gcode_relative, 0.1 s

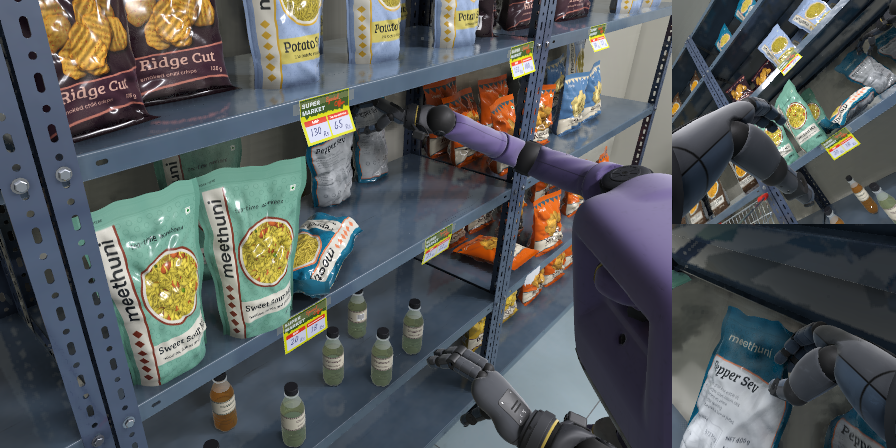R 676 -509 1148, 82 -12 -55, 53 -20 83, 21, tips 16 23 105, 26 60 107, 7 60 107. L 565 218 974, 63 -56 -53, -42 33 -85, 83, tips 17 11 104, 26 -92 107, 7 -92 107. Camera 732 795 1547, 0 -89 -46, -100 0 -1

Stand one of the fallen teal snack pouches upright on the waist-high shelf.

T1 G91 G1 X0.3 Y13.3 Z-16.7 A-2.6 B2.4 C-2.6 S20.4
